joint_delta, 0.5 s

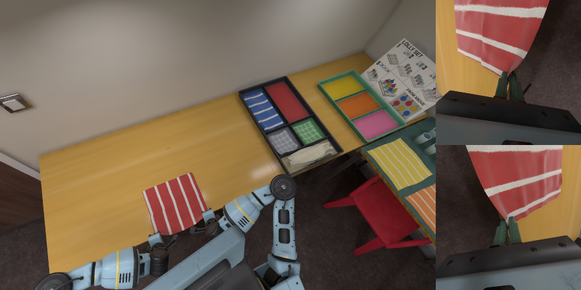R joints 144 32 -113 140 -121 81 24, 437 -119 842, 56 0 -83, 83 0 56, 6. L joints 144 31 -113 140 -121 81 24, 436 117 842, 56 0 -83, -83 0 -56, 7. Torso joints 297. Base. Camera 249 -45 1943, 41 -22 -89, -41 -91 4

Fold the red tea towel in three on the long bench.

R495497498508493506511497 L496498499507494505509497
